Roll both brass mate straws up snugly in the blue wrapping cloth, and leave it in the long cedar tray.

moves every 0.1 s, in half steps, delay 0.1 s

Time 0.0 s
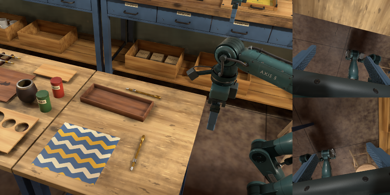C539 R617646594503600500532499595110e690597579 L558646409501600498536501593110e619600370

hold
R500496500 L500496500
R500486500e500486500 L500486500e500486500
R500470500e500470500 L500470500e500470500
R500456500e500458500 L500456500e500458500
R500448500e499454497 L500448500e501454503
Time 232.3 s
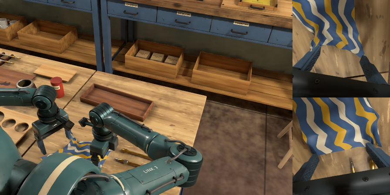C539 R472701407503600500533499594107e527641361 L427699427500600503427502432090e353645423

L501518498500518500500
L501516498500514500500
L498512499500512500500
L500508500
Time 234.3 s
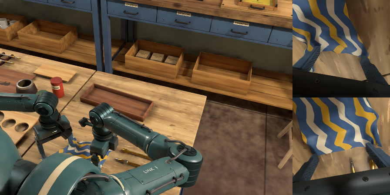C539 R472701407503600500533499594108e527641361 L427704426500600502417501444092e353646423

L500508500500500500497
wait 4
L497508501
L497508501500498500500
L496508502500494500500
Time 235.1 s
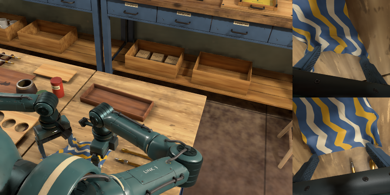C539 R472701407503600500533499594108e527641361 L427704426500600502417501444089e353646423

L495508504500492500500
L495510504500492500500
L495510504500492500500
L492508505500492500500
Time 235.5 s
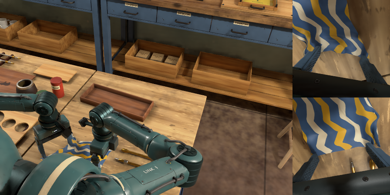C539 R472701407503600500533499594108e527641361 L427704426500600502419501441089e352646423

L492508505502490501500
L492510505501490503500
L494510506499490502500
L491508506500490500500
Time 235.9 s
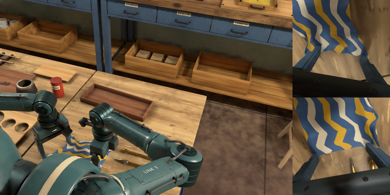C539 R472701407503600500533499594108e527641361 L426704427500600502423501436089e352647422

L490510508500488500500
L491510506501488503500
L491508506501488503500
L491508506500488500504
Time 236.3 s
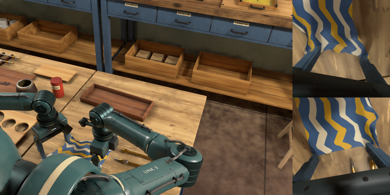C539 R472701407503600500533499594107e527641361 L425704428500600502428501431089e351647422

L491510506500488500500
L491510506499488502500
L491510506501488503497
L489510507501488503500
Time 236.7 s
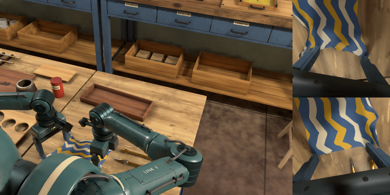C539 R472701407503600500533499594107e527641361 L424704429500600501434501425093e350647422

L491510506499488502500
L490510508500488500504
L490510508501488503500
L491510506501490503500
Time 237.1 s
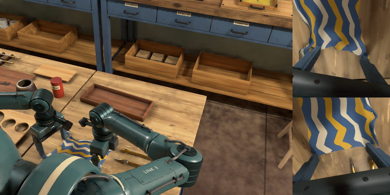C539 R472701407503600500533499594107e527641361 L422704430500600502440502420093e348647421

L491508506502490501500
L491508506499490502500
L491508506499490502500
L491510506502490501504
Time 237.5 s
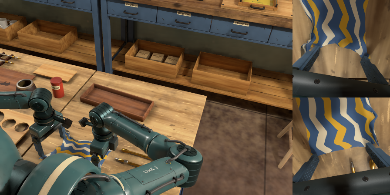C539 R472701407503600500533499594107e527641361 L421704430500600501446501416094e347647421

L490510505501490503500
L490510505499490502500
L491508506502492501500
L491508506502492501500
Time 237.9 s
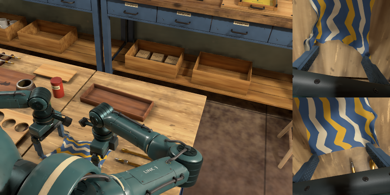C539 R472701407503600500533499594108e527641361 L420705431500600501451501413098e347648421

L494510506502492501500
L494510506502494501503
L491510506502494501500
L491508506502494501504
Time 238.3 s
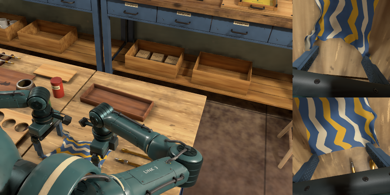C539 R472701407503600500533499594108e527641361 L419705431500600501455500411098e346648420

L493510507502494501500
L495510504502496501500
L495510504
hold
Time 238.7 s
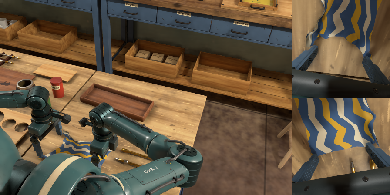C539 R472701407503600500533499594107e527641361 L418705432500600501458501409102e345648420

L495508504
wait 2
L498502503502498501493
L500496504502498501490
L503486507502498501490
L506480506502498501482
L509478508
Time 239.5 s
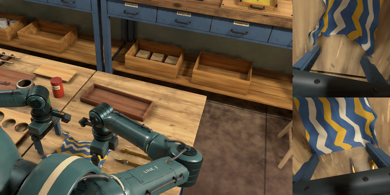C539 R472701407503600500533499594108e527641361 L418703433499600501460501409092e345647421

L511476509500498500480
L512476515
L513476517502498501484
L513478520502498501500
